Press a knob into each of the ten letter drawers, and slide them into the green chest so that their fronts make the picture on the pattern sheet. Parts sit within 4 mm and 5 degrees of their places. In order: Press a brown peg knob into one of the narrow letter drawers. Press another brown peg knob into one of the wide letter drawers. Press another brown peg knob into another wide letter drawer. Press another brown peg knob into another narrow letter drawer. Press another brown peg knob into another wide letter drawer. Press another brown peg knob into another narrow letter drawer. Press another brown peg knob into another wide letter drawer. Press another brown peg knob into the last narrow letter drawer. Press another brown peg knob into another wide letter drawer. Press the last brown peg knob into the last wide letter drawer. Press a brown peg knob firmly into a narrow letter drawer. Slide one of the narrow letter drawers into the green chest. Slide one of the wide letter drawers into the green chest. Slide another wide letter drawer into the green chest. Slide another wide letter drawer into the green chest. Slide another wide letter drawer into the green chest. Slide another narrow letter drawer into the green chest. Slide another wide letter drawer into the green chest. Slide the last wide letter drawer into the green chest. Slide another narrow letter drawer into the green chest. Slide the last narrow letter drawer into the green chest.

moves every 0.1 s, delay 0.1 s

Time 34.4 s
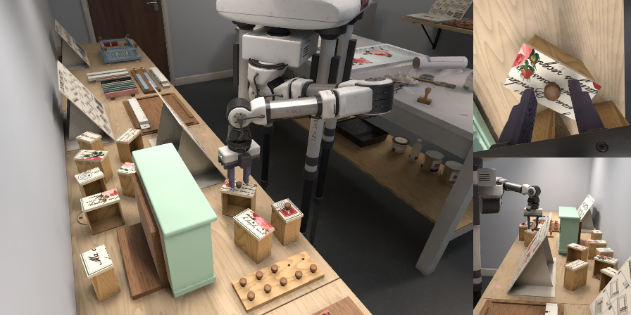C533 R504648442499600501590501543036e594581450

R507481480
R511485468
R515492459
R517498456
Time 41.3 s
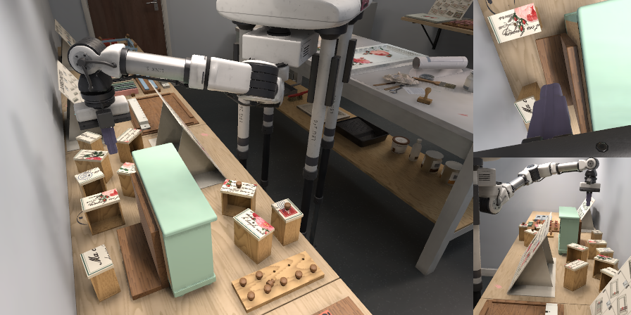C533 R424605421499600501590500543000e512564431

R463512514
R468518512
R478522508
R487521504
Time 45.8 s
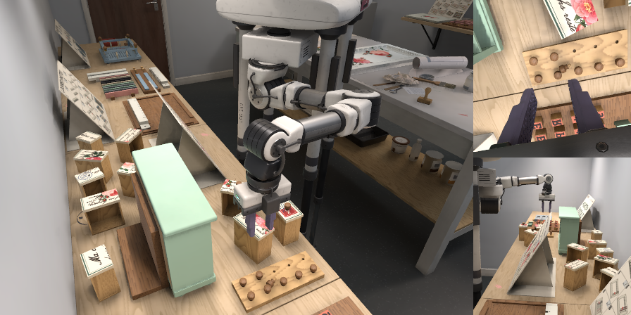C533 R515634379499600501590501543036e582586439

R501549499
R501547499
R502544498
R501539499
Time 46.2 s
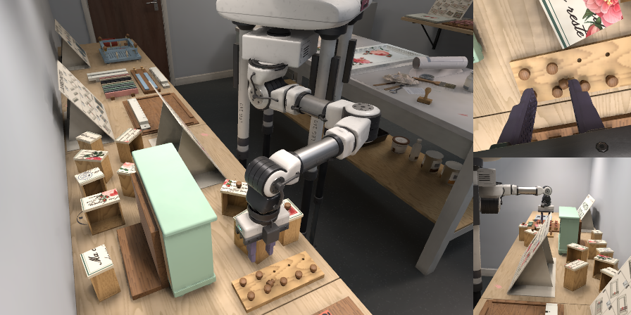C533 R516652378499600501590501543036e584596438

R499533499
R498525500
R499518501
R500512501
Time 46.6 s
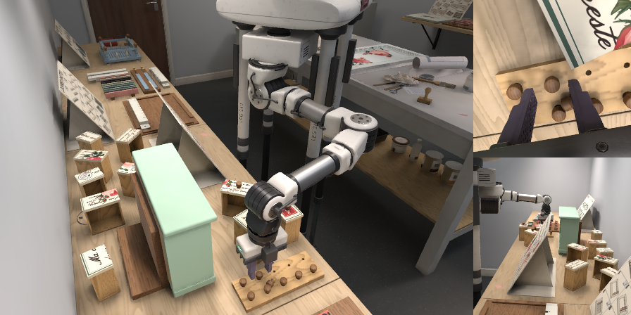C533 R516668378499600501590501543036e583603438

R501507500
hold
R500501500
hold
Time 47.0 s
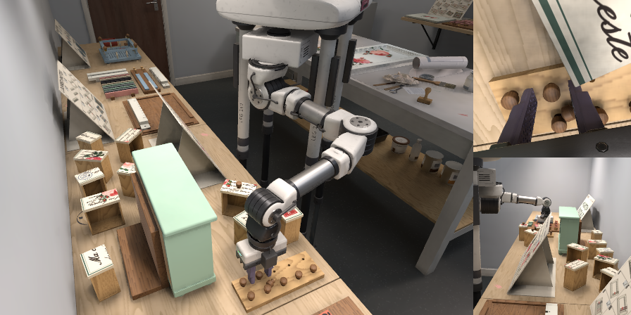C533 R516672378499600501590501543036e583605438

hold
R500500502500500500495
R499500503500500500464
hold
hold
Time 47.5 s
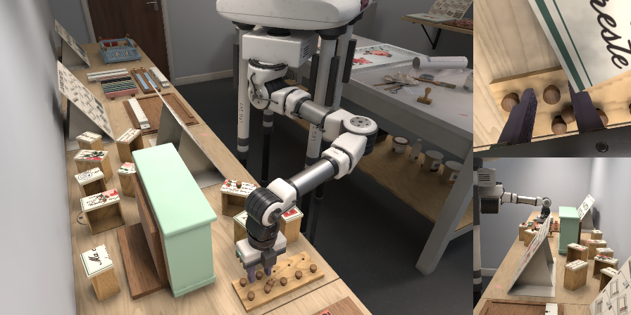C533 R516672379499600501590501543036e584605438

hold
hold
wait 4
R500499501
R500497501
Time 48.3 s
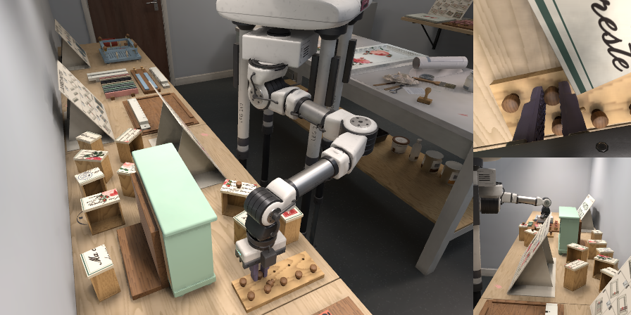C533 R516672379499600501590501543016e584605438

R500496500
R500496500
R499496500
R500495501
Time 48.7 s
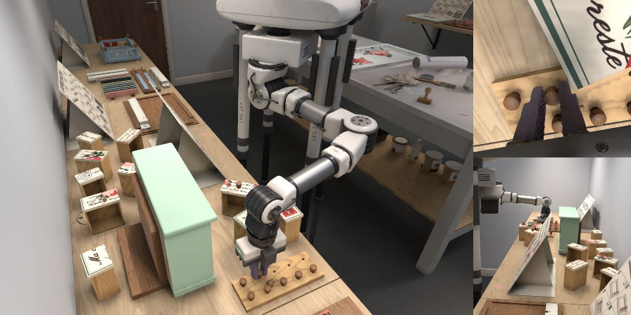C533 R516671379499600501590501543016e584604438

R500494501
hold
hold
hold
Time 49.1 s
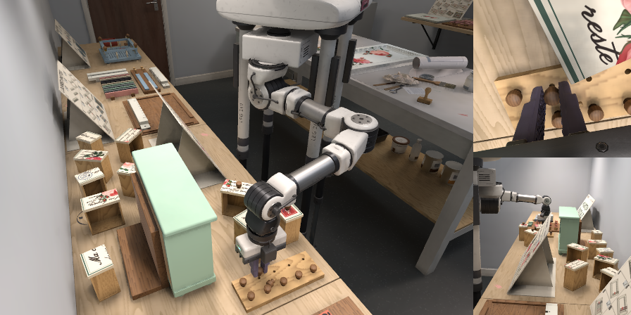C533 R516669379499600501590501543016e584603438

R500495500
R500488499
R499480499
R499474500
R499467500
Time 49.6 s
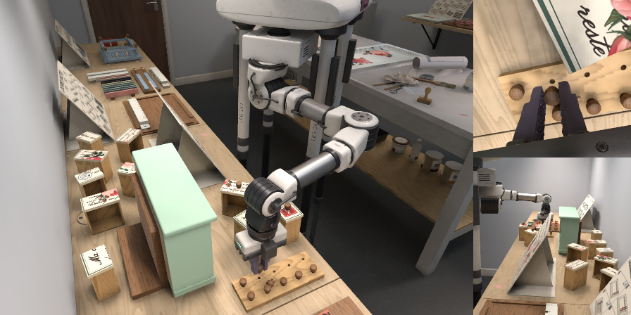C533 R515666379499600501590501543016e584601438

R500461500
R499454500
R497450500
R495449501
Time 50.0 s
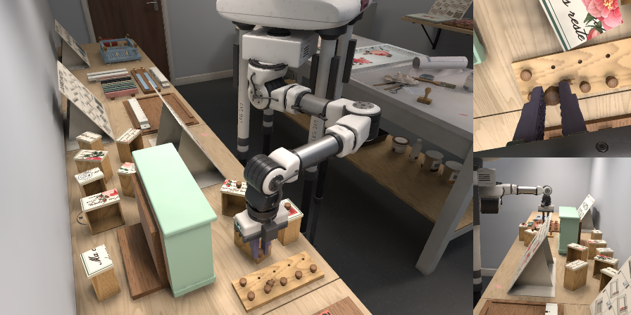C533 R515649379499600501590501543016e584593439

R493451504
R488453508
R482455511
R476458514
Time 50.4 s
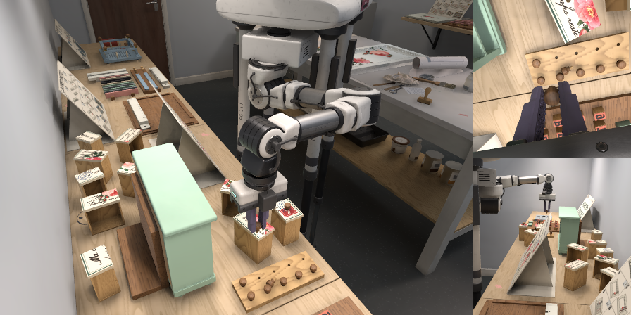C533 R513631380499600501590501543016e581582439

R472462517
R467470520500500500500
R463477522
R459483523
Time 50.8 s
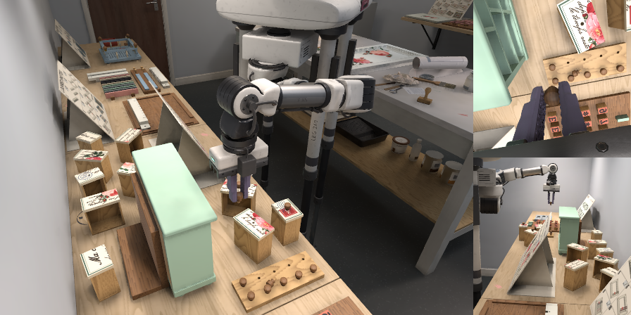C533 R501613388499600501590501543016e574573437

R457486522
R457489521
R457492520
R455495520
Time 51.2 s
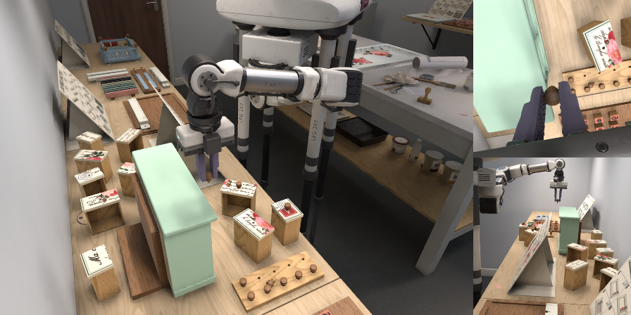C533 R484606397499600501590500543016e564568434

R453496520
R452497520
R453497520
R453498519
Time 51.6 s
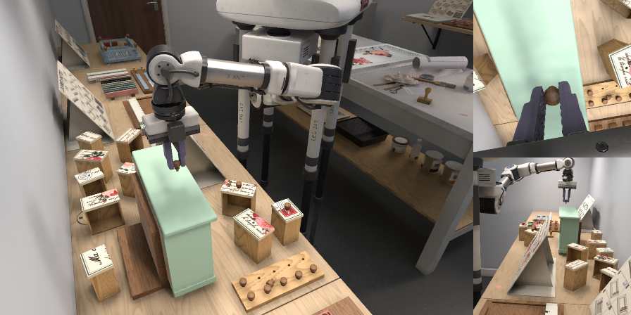C533 R467605404499600501590500543016e550566430

R453499518
R453501517
R454501517
R455502518
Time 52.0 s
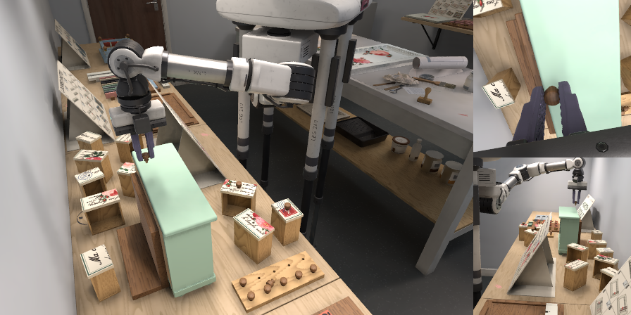C533 R446604413499600501590500543016e533564429

R455503519
R454504520
R453505520
R456510519
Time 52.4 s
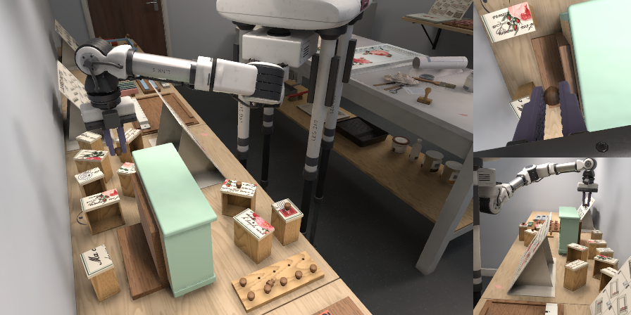C533 R427605421499600501590500543016e515564430

R460516518
R466527514
R471536510
R481543505
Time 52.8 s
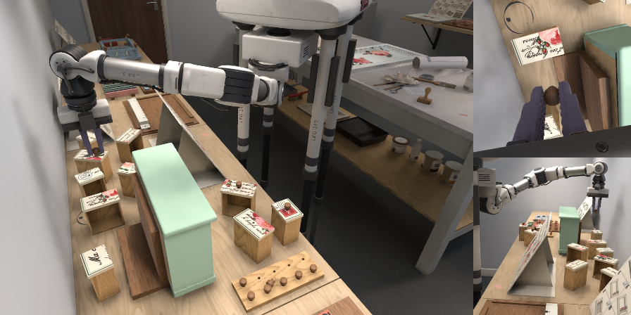C533 R412610428499600501590500543016e499568433

R489543503
R496541502
R499537502
R501532501
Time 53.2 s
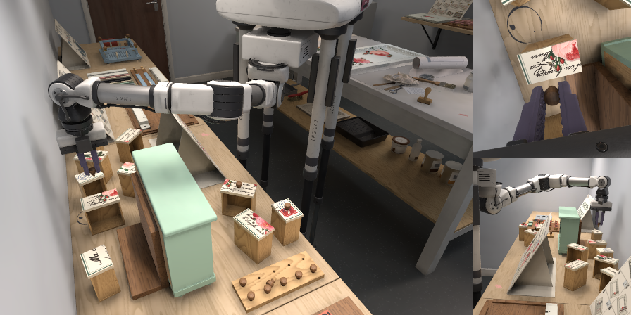C533 R404629430499600501590500543016e495576431

R501527501
R500521500
R500517500
R499511500
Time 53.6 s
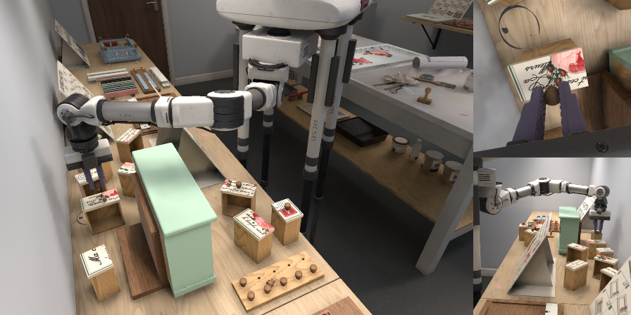C533 R405640431499600501590501543016e495582430

R499507500
hold
hold
hold
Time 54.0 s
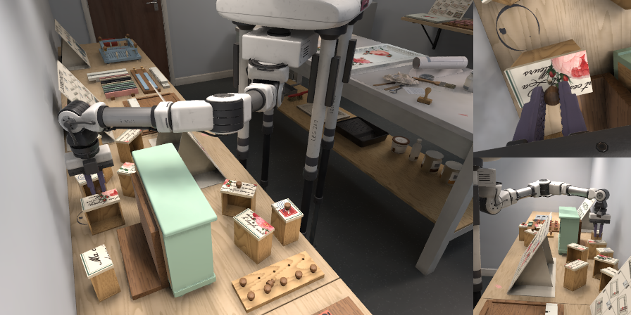C533 R404644431499600501590501543016e495583429

R499501500
R499503500
R498506500
R498507499
R498506499
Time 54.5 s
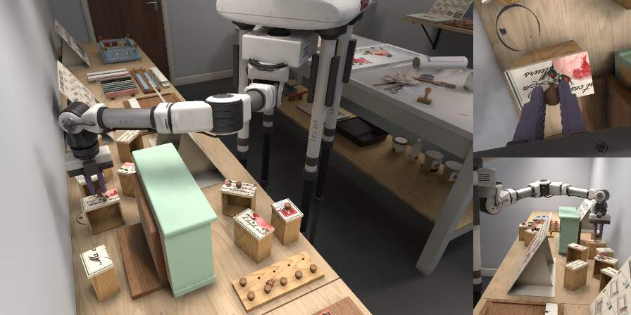C533 R404645430499600501590501543016e495584429

R499503499
hold
hold
R500502500
R500503500
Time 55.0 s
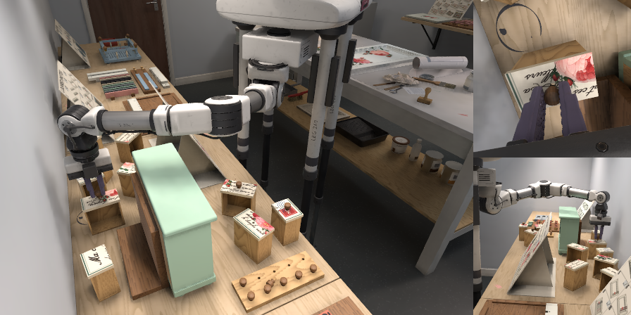C533 R403647430499600501590501543016e494585429

R501504500
R501504500
R500504500
R500505500
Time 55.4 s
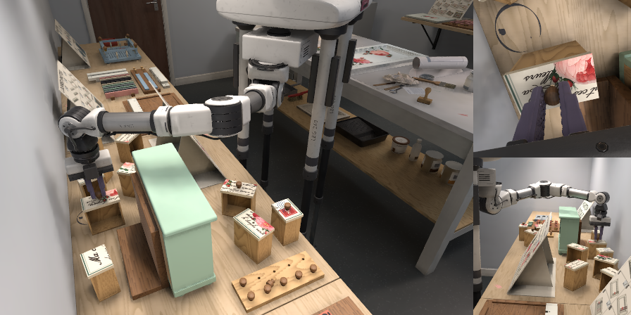C533 R403648430499600501590501543016e494585429

R500504501
R500502501
R500501501
hold
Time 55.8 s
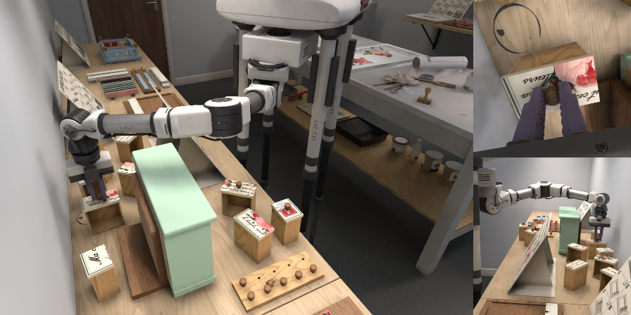C533 R404649430499600501590501543016e494586429

hold
hold
R500501500
R500502500
R500503500
R500504500
R500506500
R500507500
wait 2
R500504500
R500501500
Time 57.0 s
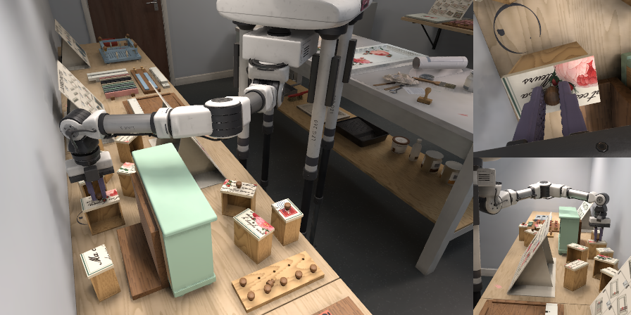C533 R403650430498600500590501543016e494586429

R500500500
R500498500
R500497499
hold
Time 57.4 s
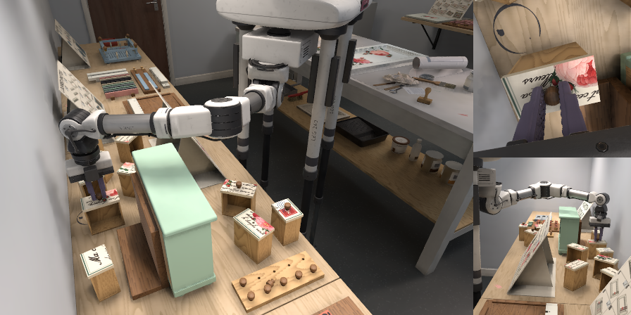C533 R403649430499600501590501543016e494586429

hold
hold
R501501500
R501503500500500500520
hold
